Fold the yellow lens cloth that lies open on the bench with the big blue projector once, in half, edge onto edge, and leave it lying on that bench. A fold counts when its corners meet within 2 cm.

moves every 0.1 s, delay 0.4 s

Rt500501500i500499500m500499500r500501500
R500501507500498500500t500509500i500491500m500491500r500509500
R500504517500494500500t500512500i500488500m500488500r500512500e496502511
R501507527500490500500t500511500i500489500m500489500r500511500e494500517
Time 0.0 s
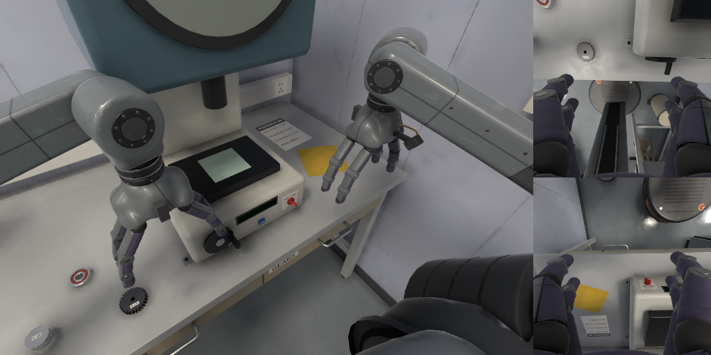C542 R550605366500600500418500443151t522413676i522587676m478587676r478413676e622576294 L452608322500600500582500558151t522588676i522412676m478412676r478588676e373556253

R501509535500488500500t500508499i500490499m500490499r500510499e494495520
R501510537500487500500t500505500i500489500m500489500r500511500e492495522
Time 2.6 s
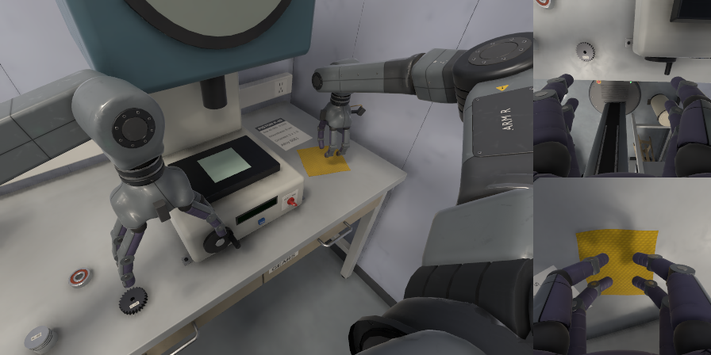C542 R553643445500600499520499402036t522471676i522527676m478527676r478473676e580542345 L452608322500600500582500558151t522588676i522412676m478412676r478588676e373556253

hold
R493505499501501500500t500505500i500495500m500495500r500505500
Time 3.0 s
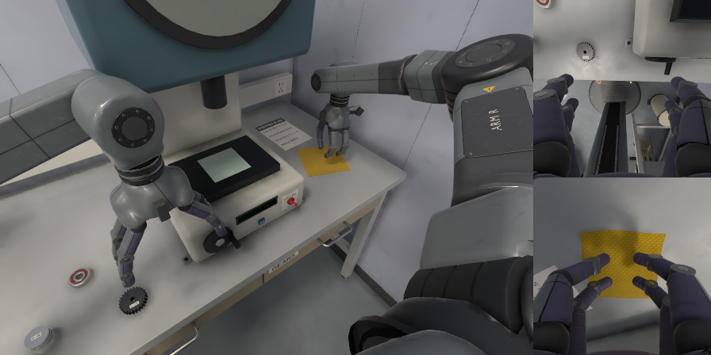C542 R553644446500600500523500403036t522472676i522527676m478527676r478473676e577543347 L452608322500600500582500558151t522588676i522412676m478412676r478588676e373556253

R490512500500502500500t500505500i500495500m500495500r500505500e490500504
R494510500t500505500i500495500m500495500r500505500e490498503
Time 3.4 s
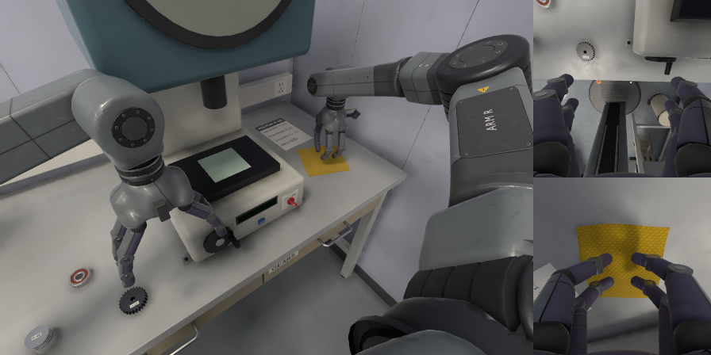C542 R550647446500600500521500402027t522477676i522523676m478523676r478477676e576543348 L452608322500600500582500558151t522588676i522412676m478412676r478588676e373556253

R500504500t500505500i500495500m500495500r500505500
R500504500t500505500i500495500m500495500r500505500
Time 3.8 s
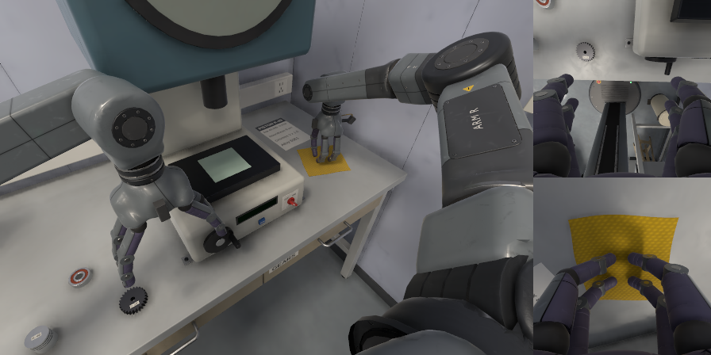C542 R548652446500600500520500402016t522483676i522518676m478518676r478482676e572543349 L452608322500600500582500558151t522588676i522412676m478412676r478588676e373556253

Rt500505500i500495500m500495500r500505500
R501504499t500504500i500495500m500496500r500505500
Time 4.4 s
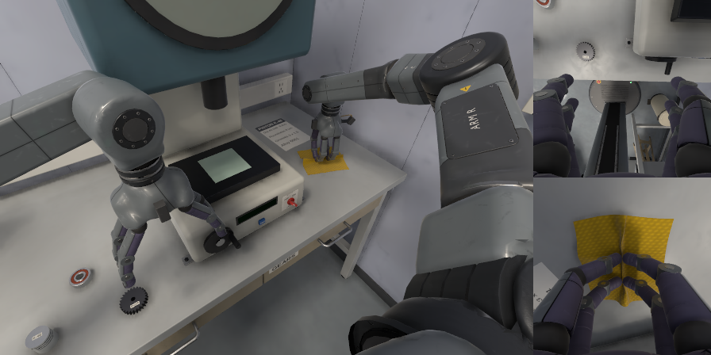C542 R547652446500600500520500402000t522491676i522510676m478509676r478491676e571543350 L452609322500600500582500558151t522588676i522412676m478412676r478588676e373556253

Rt500507498i500492497m500493496r500508496
R501505499t500508497i500490496m500491495r500510495
R501501499t500501498i500497497m500497497r500503497
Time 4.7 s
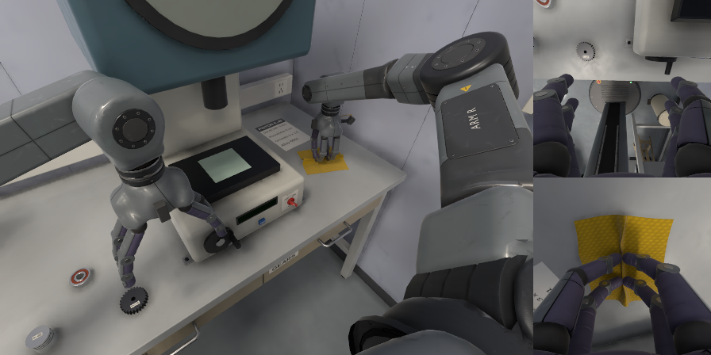C542 R547652447500600500520500402000t522491676i522510677m478509677r478492677e571543350 L452608322500600500582500558151t522588676i522412676m478412676r478588676e373556253

R501497499t500490499i500509499m500509499r500490499
R501495500t500482500i500517500m500517500r500482500
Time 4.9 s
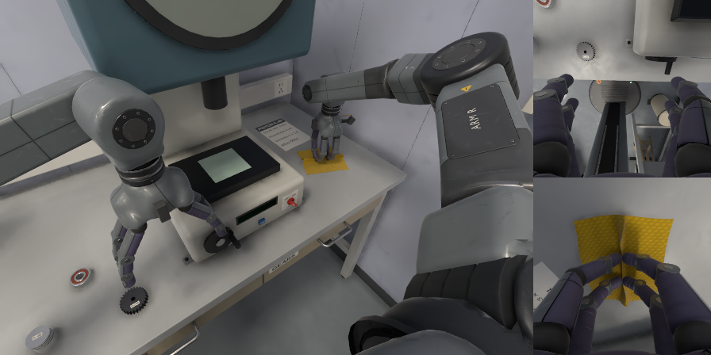C542 R547652447500600500520500402000t522491676i522510677m478509677r478492677e571543350 L452608322500600500582500558151t522588676i522412676m478412676r478588676e373556253

R500494500t500482501i500517501m500518501r500481501
Rt500490500
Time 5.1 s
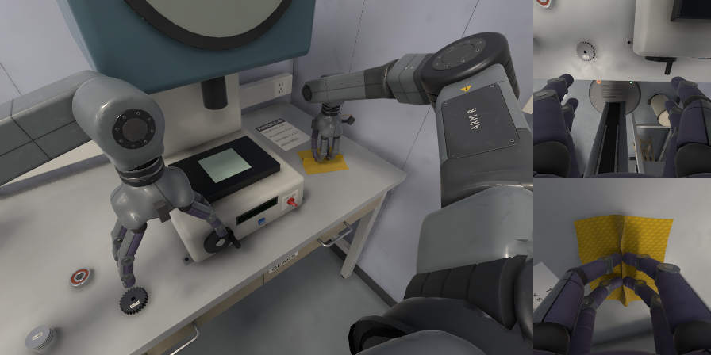C542 R547652446500600500520500402000t522491676i522510677m478509676r478492676e571543350 L452609322500600500582500558151t522588676i522412676m478412676r478588676e373556253

hold
R500500500r500498500
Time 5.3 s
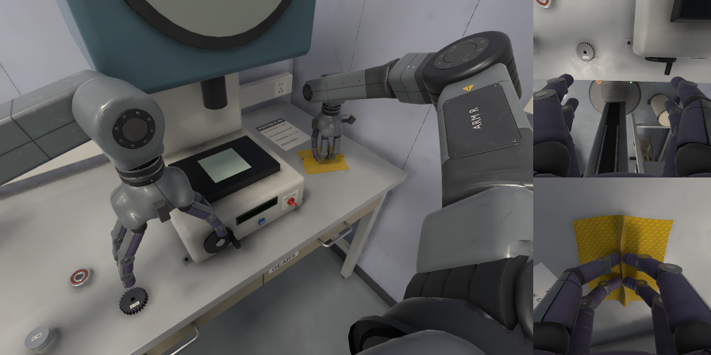C543 R548651446500600500520500402007t522487675i522513675m478512675r478488675e572543349 L452609322500600500582500558151t522588676i522412676m478412676r478588676e373556252

hold
hold
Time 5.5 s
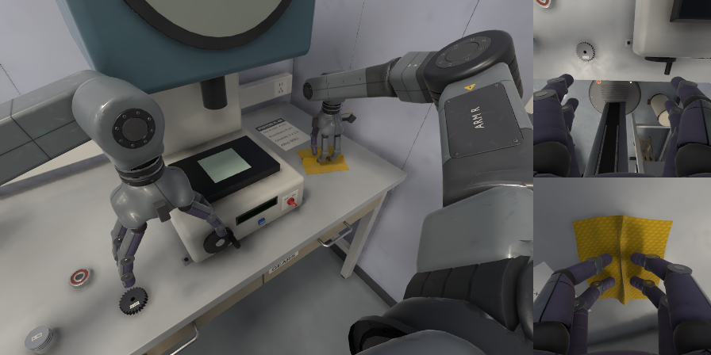C542 R548650446500600500520500402032t522474676i522525676m478525676r478476676e572542349 L452608322500600500582500558151t522588676i522412676m478412676r478588676e373556253

R500501499
R500503500
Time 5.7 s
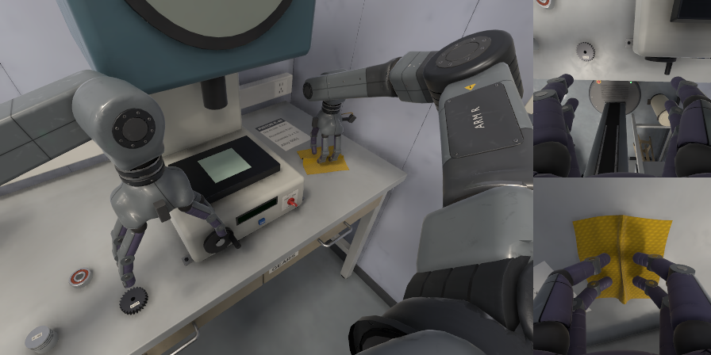C542 R548650446500600500520500402035t522473676i522527676m478528676r478472676e572542349 L452608322500600500582500558151t522588676i522412676m478412676r478588676e373556253

R500505500
R500505500
R500504500
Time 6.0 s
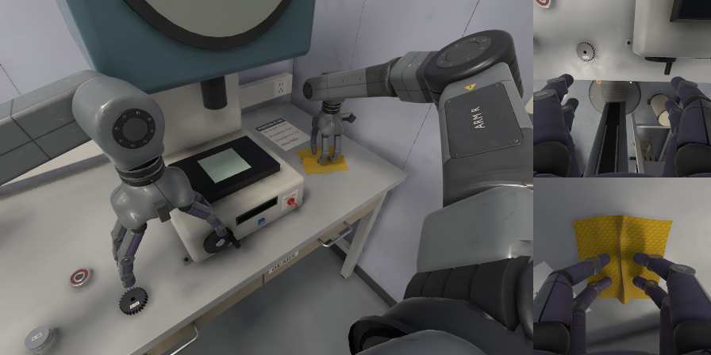C542 R548650446500600500520500402035t522473676i522527676m478528676r478472676e572542349 L452608322500600500582500558151t522588676i522412676m478412676r478588676e373556253

hold
hold
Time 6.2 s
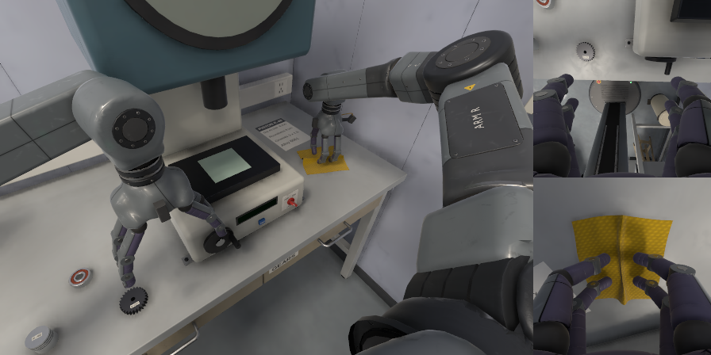C542 R548651446500600500520500402035t522473676i522527676m478528676r478472676e572543349 L452608322500600500582500558151t522588676i522412676m478412676r478588676e373556253

hold
R500503498t500504500i500495500m500495500r500505500
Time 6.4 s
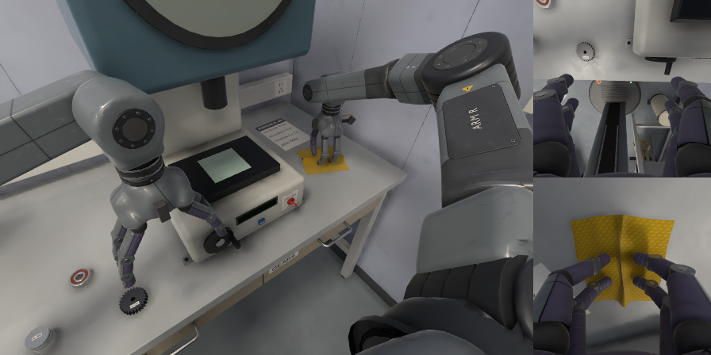C542 R548652446500600500520500402035t522473676i522527676m478528676r478472676e572543349 L452609322500600500582500558151t522588676i522412676m478412676r478588676e373556253

R500503497
R501503497t500504500i500495500m500495500r500505500
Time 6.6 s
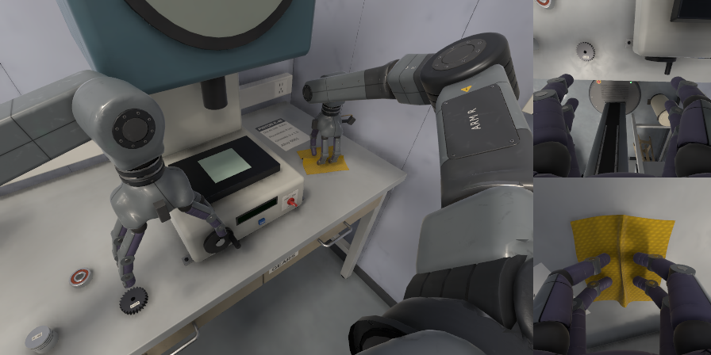C542 R548652446500600500520500402035t522473676i522527676m478528676r478473676e571543350 L452608322500600500582500558151t522588676i522412676m478412676r478588676e373556253

R501503497t500504500i500495500m500495500r500505500
R501503497t500504500i500495500m500495500r500505500
R501503497500501500500t500504500i500495500
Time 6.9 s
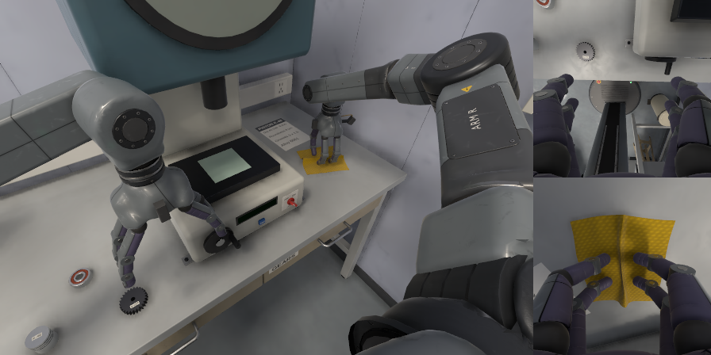C542 R548652446500600500520500402034t522473676i522526676m478527676r478473676e572543350 L452609322500600500582500558151t522588676i522412676m478412676r478588676e373556253

R501503497t500504500i500495500m500496500r500504500
R501503497t500504500i500495500m500496500r500504500
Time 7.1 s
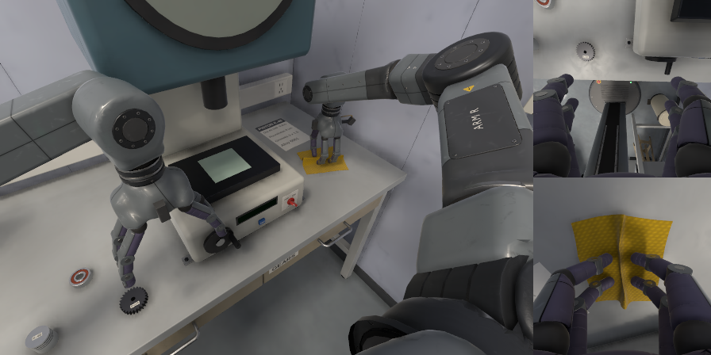C542 R548652445500600500520500402027t522477676i522523676m478523676r478477676e572543349 L452608322500600500582500558151t522588676i522412676m478412676r478588676e373556253

R501503497t500504500i500496500m500496500r500504500
R501503497t500504500i500496500m500496500r500504500
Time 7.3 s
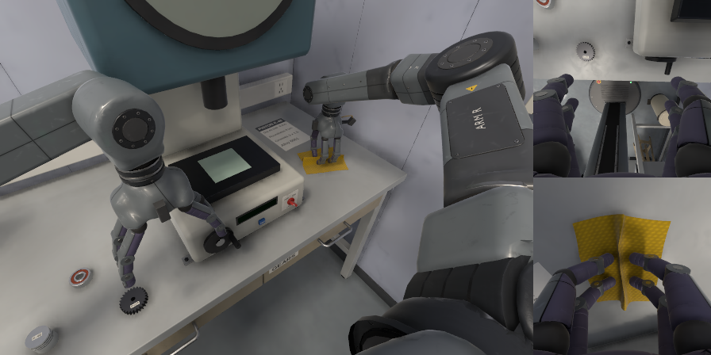C542 R548652445500600500520500402021t522479676i522520676m478520676r478480676e573543349 L452609322500600500582500558151t522588676i522412676m478412676r478588676e373556253

R501503497t500504500i500496500m500496500r500504500
R502502497t500504501i500496501m500496501r500504501
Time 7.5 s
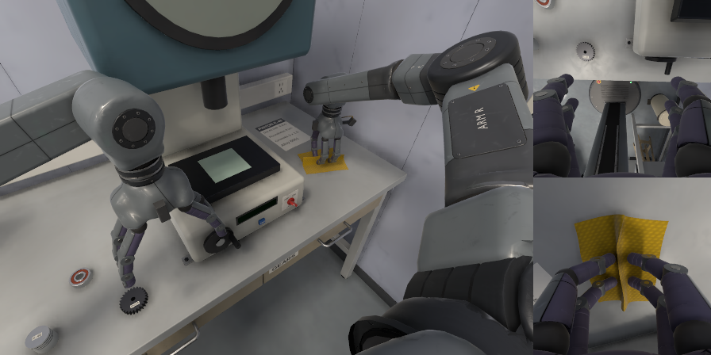C542 R548652444500600500519500402016t522481676i522517676m478518675r478482676e574542349 L452608322500600500582500558151t522588676i522412676m478412676r478588676e373556253

R502502497t500504501i500496501m500497501r500504501
R501503497t500504500i500496500m500496500r500504500
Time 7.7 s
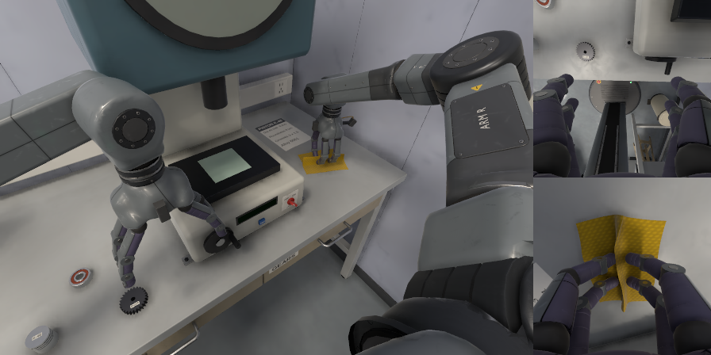C542 R548652444500600500519500402011t522484675i522514676m478516675r478485675e574542348 L452608322500600500582500558151t522588676i522412676m478412676r478588676e373556253

R501503497t500505500i500494500m500495500r500505500
R501503497t500503500m500495500r500505500
